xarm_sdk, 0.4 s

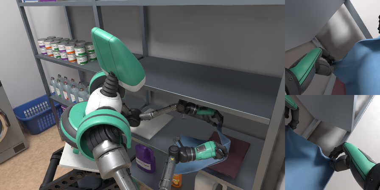R 611 -159 179, 79 -6 -61, 60 -9 79, 2, tips 15 40 123, 23 57 125, 6 57 125, -11 43 56, -22 42 51. L 686 43 187, 54 -27 -79, -72 33 -61, 0, tips 17 -41 123, 24 -57 125, 6 -53 123, -10 -43 56, -22 -42 51. Camera 222 -805 872, 7 88 -47, 99 -12 -7
right.set_servo_cartesian([610.9, -158.8, 179.1, 127.6, -2.0, 84.4])
right.set_gripper_position(16)
right.move_thumb(14.7, 40.2, 122.6)
right.move_index(23.4, 57.5, 125.2)
right.move_middle(5.6, 56.7, 124.9)
right.move_ring(-10.5, 42.8, 55.9)
right.move_little(-22.0, 41.5, 50.8)
left.set_servo_cartesian([685.8, 42.7, 186.8, -142.5, -0.8, -115.5])
left.set_gripper_position(0)
left.move_thumb(17.4, -41.3, 123.0)
left.move_index(23.9, -56.7, 125.2)
left.move_middle(6.3, -52.9, 123.1)
left.move_ring(-10.4, -43.1, 55.7)
left.move_little(-21.9, -41.9, 51.0)

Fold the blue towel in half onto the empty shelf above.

right.set_servo_cartesian([577.0, -213.0, 199.5, 111.6, 1.7, 81.0])
right.set_gripper_position(0)
right.move_thumb(16.6, 52.8, 118.0)
right.move_index(21.9, 48.9, 122.0)
right.move_middle(5.9, 50.5, 122.1)
right.move_ring(-10.8, 43.0, 55.7)
right.move_little(-21.3, 40.9, 51.3)
left.set_servo_cartesian([603.5, 5.2, 206.9, -138.8, -1.4, -118.0])
left.move_thumb(16.7, -53.5, 117.9)
left.move_index(22.2, -49.1, 122.6)
left.move_middle(5.2, -49.7, 122.0)
left.move_ring(-10.6, -43.5, 55.4)
left.move_little(-21.1, -41.0, 51.8)
